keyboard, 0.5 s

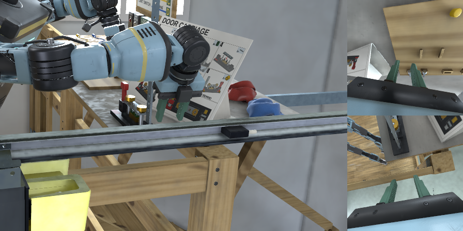R 26 447 1358, -15 93 34, 91 0 41, 45. L -154 456 1984, 29 96 3, -9 0 100, 30. Base. Camera 555, 2 31 95, 100 -8 0

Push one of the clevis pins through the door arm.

L> d37 f21 w79 i1 q16 l5
